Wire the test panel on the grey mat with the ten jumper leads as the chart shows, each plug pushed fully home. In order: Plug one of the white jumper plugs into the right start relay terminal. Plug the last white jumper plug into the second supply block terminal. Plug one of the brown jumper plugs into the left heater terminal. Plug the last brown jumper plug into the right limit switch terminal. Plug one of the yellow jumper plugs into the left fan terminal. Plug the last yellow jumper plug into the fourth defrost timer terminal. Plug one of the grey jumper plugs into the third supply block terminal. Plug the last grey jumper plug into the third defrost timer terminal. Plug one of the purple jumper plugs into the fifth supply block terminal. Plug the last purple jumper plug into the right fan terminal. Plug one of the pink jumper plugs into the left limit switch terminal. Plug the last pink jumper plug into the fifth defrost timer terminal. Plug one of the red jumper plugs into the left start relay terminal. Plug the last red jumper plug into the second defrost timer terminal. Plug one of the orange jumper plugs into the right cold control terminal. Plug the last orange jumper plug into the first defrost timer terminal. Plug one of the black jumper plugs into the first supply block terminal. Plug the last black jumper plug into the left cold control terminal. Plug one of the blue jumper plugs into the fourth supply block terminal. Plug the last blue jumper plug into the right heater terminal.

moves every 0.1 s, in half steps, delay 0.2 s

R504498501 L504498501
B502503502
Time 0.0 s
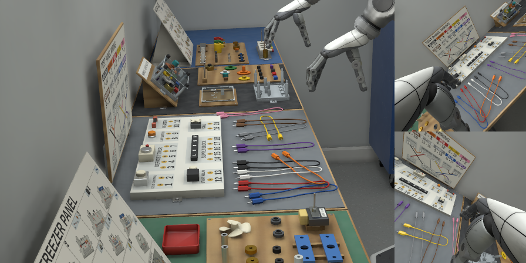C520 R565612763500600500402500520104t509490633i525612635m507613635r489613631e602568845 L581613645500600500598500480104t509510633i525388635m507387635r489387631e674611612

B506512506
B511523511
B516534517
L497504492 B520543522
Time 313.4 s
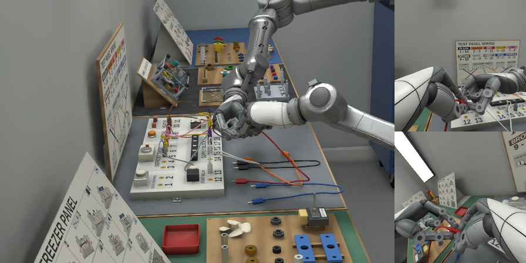C520 R522642642545544422413500450000t518542623i520562624m507548568r489546560e556584766 L524638639462573557592537515000t517461634i518439635m507453575r489457567e637629563

Rt502522489 Lt504466483m500500497r500499497
Rt502522489 Lt504466483i507535480m500500497
Rt501511495i501489495 Lt504466483m500499497r500499498
Rt500499500i500499500 Lt504466483
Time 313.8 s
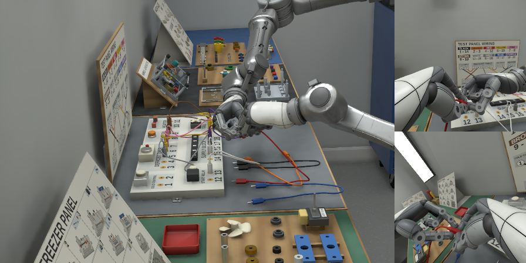C520 R522642642545544422413500450000t518542623i520562624m507548568r489546560e556584766 L524638639462573557592537515000t517461633i518439635m507453571r489456563e637629563

Ri500501500 Lt504466483r500498499
Lt504466483m500499499
Rt500499500i500501500 Lt504466483
Ri500501500 Lt504466483
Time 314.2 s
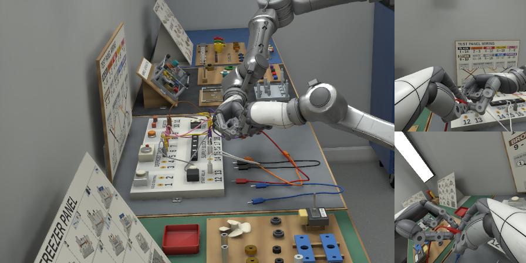C520 R522642642545544422413500450000t518541623i519563624m507548568r489546560e556584766 L524638639462573557592537515000t517461633i517439635m507452568r489454561e637629563

Rt499495500i500505500m500500501r500500501 Lt504466483
Rt498489499i499510499m500499506r500498505 Lt504466483
Rt498491499i498510499r500499506 Lt504466483
Rt499495499i498504500m500500507r500499506 Lt504466483
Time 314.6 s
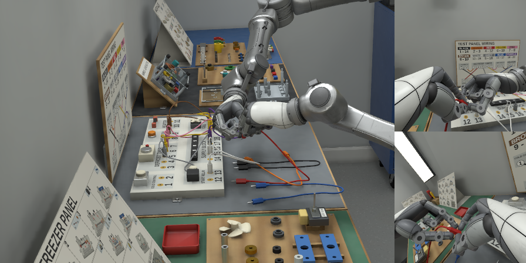C520 R522642642545544422413500450002t518539623i519565624m507548568r489546560e556584766 L524638639462573557592537515000t517461633i517439635m507451568r489453560e637629563

Ri499499501m500500506r500499506 Lt504466483
Ri500497500m499500505 Lt504466483
Rt500501500m499500503r500499503 Lt504466483
Rm500500502 Lt504466483
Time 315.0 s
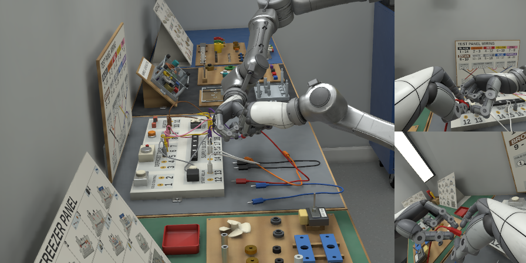C520 R522642642545544422414500450014t516530622i517573624m507547577r489544568e556584766 L524638639462573557592537515000t517461633i517439635m507451568r489453560e637629563

R500496506i500499500 L502496501t503466483
R497494514 L504494500t503466483
R489490530 L505490498t503466483
R478484545 L506484496t503466483
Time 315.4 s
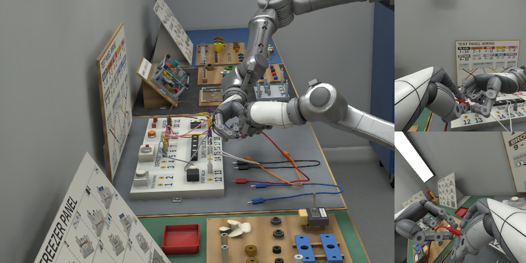C520 R522642643545544422413500450012t516531622i518571623m507547580r489543571e557584766 L524638638462573557592537515000t517461633i517439635m507451568r489453560e637628563

R475486548502498501500 L506478496t503466483
R479496537509492504500 L509474493t503466483
R485506522515484510500 L510472491t503466483
R492512510523474518500 L511476489t503466483
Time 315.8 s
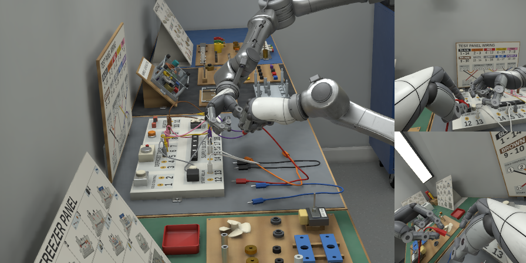C520 R517640651546546424414500449012t516531622i518571624m507547580r489543571e558587773 L525634637462573557592537515000t517461633i517439635m507451568r489453560e637626562

R495518502528470522500e491496456 L508480490t503466483
R497522497529468524500e489488444 L507482494t503466483
R498522495528466528500e491488441 L505488498t503466483
R500524496527466530500 Lt503466483
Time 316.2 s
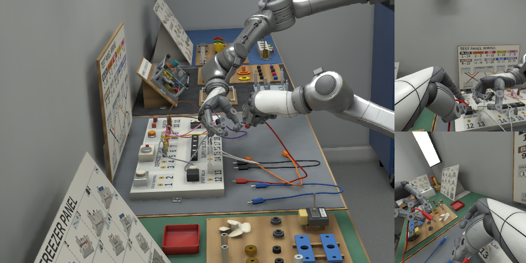C520 R514645654551564443426500433012t516531622i518571624m507547580r489543571e558588769 L526630635462573556592537515000t517461633i517439635m507451568r489453560e638622558

R502524494526466533500 L504496501t503466483
R505526493523466535500 Lt503466483
R505526491521466536500 Lt503466483
R505526491519466535500 Lt503466483
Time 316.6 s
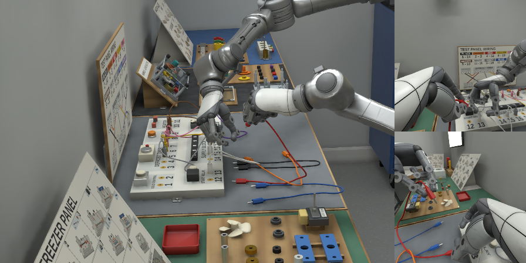C520 R514652653545584470445499416012t516531622i518571624m507547580r489543571e556585758 L527629634462573557592537515000t517461633i517439635m507451568r489453560e638621557

R507526492516466536500 Lt503466483
R509528493515466538500e501492468 Lt503466483
R508526495511468538500e500492477 Lt503466483
R508524495508470535500e502500484 Lt503466483
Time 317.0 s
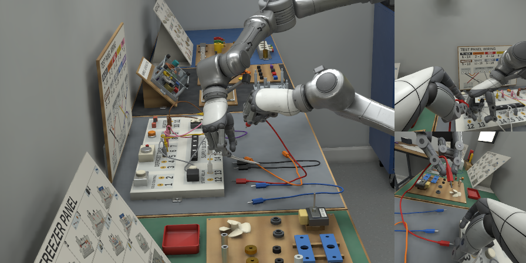C520 R514659652525596492469500405012t516531622i518571624m507547580r489543571e556584749 L527629634462573557592537515000t517461633i517439635m507451568r489453560e638621557

R508524497504476527500e502506488 Lt503466483
R507524498502484518500 Lt503466483
R504518500500492511500 L501498503t503466483
Lt503466483
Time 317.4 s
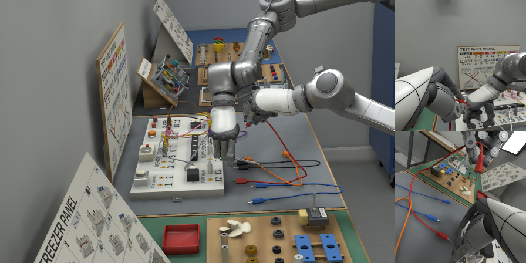C520 R514665651503600500489500401012t516531622i518571624m507547580r489543571e556583746 L527629634462573557592537515000t517461633i517439635m507451568r489453560e638621558

Lt503466483
Lt503466483
Lt503466483
R507508503 Lt503466483
R516528502 Lt503466483
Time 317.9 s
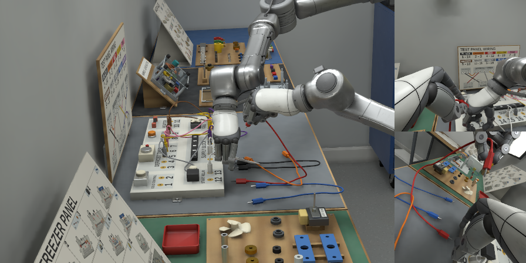C520 R514667650500600500491500400012t516531622i518571624m507547580r489543571e556584746 L527629634462573557592537515000t517461633i517439635m507451568r489453560e638621558

R521540502 Lt503466483
R517540500500502500500 Lt503466483
R510534502 Lt503466483
R506524502 Lt503466483
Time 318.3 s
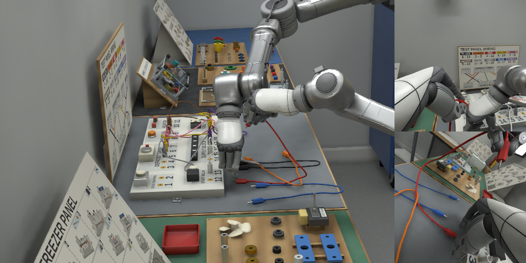C520 R517673650500600500491500400012t516531622i518571624m507547580r489543571e557588746 L527629634462573557592537515000t517461633i517439635m507451568r489453560e638621558

R505512504 Lt503466483
R503502503 Lt503466483
Lt503466483
Lt503466483
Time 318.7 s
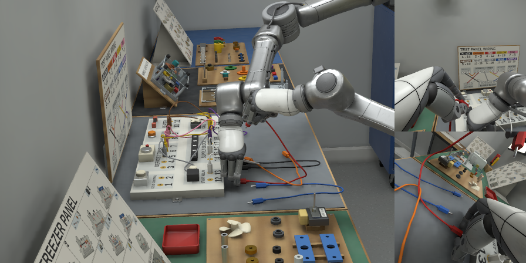C520 R517678650500600500490500400012t516531622i518571623m507547580r489543571e558591745 L527629634462573557592537515000t517461633i517439635m507451568r489453560e638621558

Lt503466483
R504500501t500503500i500497500 Lt503466483
Rt501505500i501495500 Lt503466483
Lt502466483
Rt501505500i501495500 Lt502466483
Rt501504500i500496500 Lt502466483
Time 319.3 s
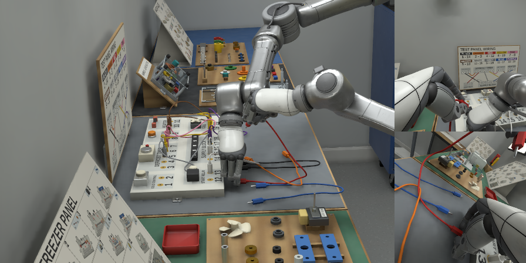C520 R517678650500600500490500400007t517534622i518569623m507547580r489543571e558592745 L527629634462573557592537515000t517461633i517439635m507451568r489453560e638621558

Rt501504500i500496500 Lt502466483
Rt501505500i500496500 Lt502466483
Rt500501500i500499500 Lt502466483
Rt500504498i501495498m500500498r500500499 Lt502466483
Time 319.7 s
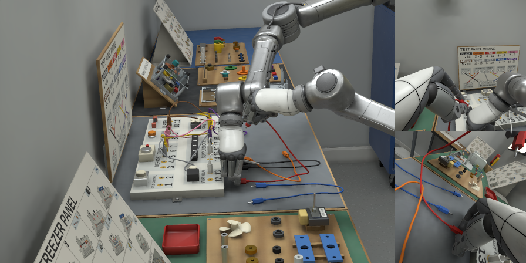C520 R517678650500600500490500400001t518539622i518565624m507547580r489543571e558592745 L527629634462573557592537515000t517461633i517439635m507451568r489453560e638621558

Rt500504498m500500497r500500497 Lt502466483
Rt500505498i501494498m500500496 Lt502466483
Rt500504499m500500497r500500497 Lt502466483
Rm500500497r500501498 Lt502466483
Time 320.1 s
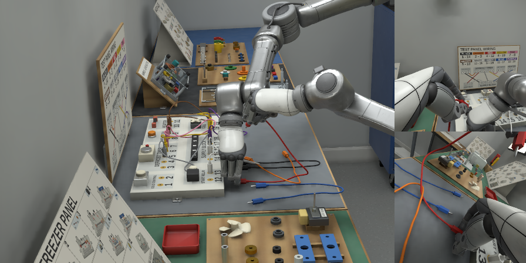C520 R517678650500600500490500400000t518540622i519565623m507547578r489543569e558592745 L527629634462573557592537515000t517461633i517439635m507451568r489453560e638621558

Rr500501498 Lt502466483
Lt502466483
Lt502466483
Lt502466483
Lt502466483
Lt502466483
R503496503 Lt502466483
R503490503m500500501r500500501 Lt502466483
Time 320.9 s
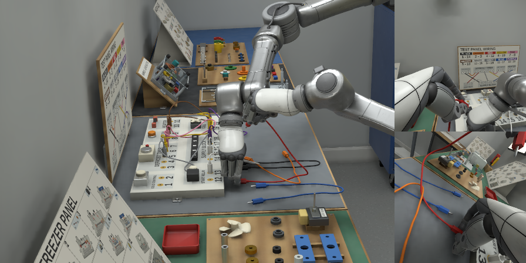C520 R517678650500600500490500400000t518540622i519564623m507547574r489544566e558592745 L527629634462573557592537515000t517461633i517439635m507451568r489453560e638621558

R501478503 Lt502466483
R501468503501504498500t500505499m500500502 Lt502466483
R500458504500512494500t500506498i500496498e493468506 L499490504496500499500t502466483
R500452506498524489500t501507498i501495498e491462512 L488478508491502496500t502466483
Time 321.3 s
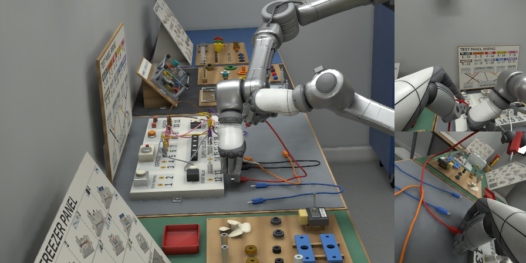C520 R517675650500600500490500400000t518540622i519563623m507547575r489544567e558590746 L526629634462573557592537515000t517461633i517439635m507451568r489453560e638621558

R496442509494536483500t500508497i501493497m500500499e490460522 L469480518482504491500t502466483
R492436514492544477500t500508497 L448498529473504486500t502466483
R488432519490546477500t501509497i502491497r500500499 L433518534464504482500t502466483
R487432523490546477500t501510496i502491496m500500499 L430536537461506479500t502466483
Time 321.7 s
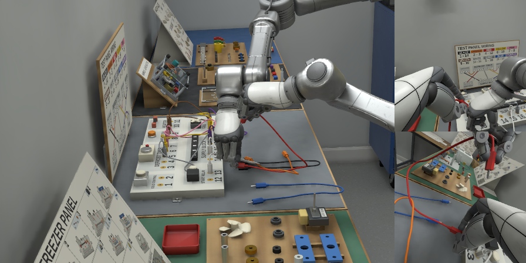C520 R517664651510599496469500405000t518541622i519563623m507547575r489544567e556582749 L522627636466580550594533510000t517461633i517439635m507451568r489453560e630616556

R487434529487548478500t501511496i502490496 L435550535460504476500t502466483
R488436532484548481500t501512495i501489495 L443560532458500475500t502466483
R486440537481548482500t501513494i501488494m500500499r500500499 L453564527460498476500t502466483
R482444542481548482500t501514494i502487494e509504561 L465562523466498478500t502466483e422494564
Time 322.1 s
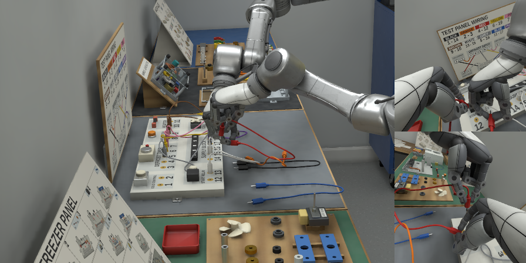C520 R513650656523596482438500422000t518541622i520563624m507547574r489544566e554574760 L507638643483595525598518499000t517460633i517439635m507451568r489453560e604608563

R478450545480548484500t501515494r500501499 L476560517473498481500t502466483e442498555
R478458547480546486500t502515494i503486493m500501499 L486552509481498488500t502466483
R480472546480540490500t502516493i503485492 L493544506490498494500t502466483
R485490539483532494500t502516492i503484491m500500499r500500499 L499536504t502466483
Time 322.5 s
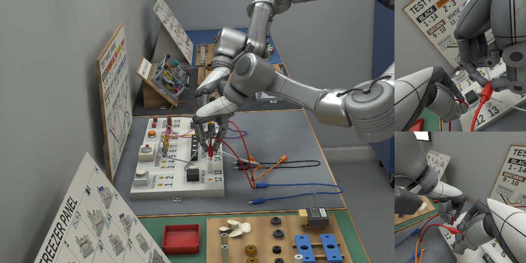C520 R508638664524588460414500449000t518541623i519562624m507547573r489545565e556574774 L500652646499600503600501498000t517460633i517439635m507451568r489453560e588607576

R490500526489522496500t502517492m500500499 L501524503t502466483
R498502512494510498500t502518491i500483490r500500499 Lt502466483
Rt502519491m500500499 Lt502466483
Rt503520490i498483490r500500499 L504498501t501466483
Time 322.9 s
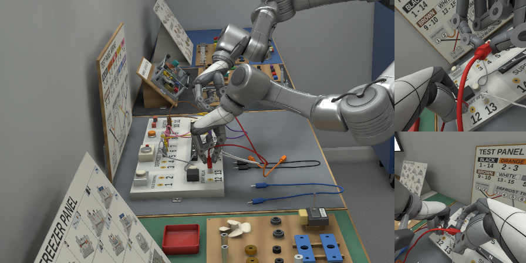C520 R504635671518583447405500468000t518542623i527561623m507548572r489545564e561584785 L499659646501600500600499499000t517460633i517439635m507451568r489453560e586610580

Lt501466483
Rt503522489i504482489m500500499r500501499 Lt501466483
Rt503522489i504481489 Lt501466483
R503500499t503523488i504480488m500501499 Lt501466483
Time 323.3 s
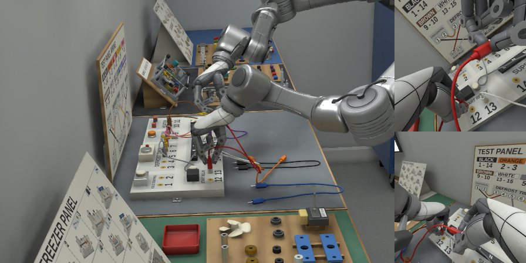C520 R504635671518583446405500468000t518541623i519562623m507548571r489545563e561584785 L499659646500600500600500499000t517460633i517439635m507451568r489453560e586610580

Rt503524488m500501499r500500499 Lt501466483
Rt504524487i504479487 L502498501t501466483
Rt504525487i504478487m500500499 Lt501466483
Rt504525486i504478486 Lt501466483
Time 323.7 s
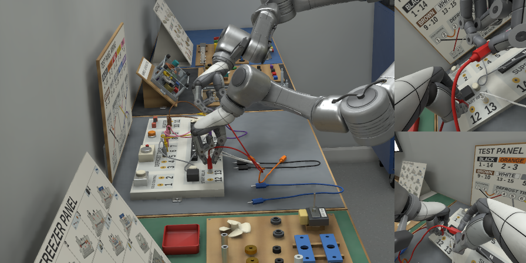C520 R504636670518583446405500468000t518542623i520562624m507549570r489546562e561585785 L499659646500600500600500499000t517460633i517439635m507451568r489453560e586610580

Rt504526486i505477486m500500499r500501499 Lt501466483
Rt504526486 Lt501466483
Rt504526486m500500499 Lt501466483
Rt504527485 L502508501501500503500t501466483
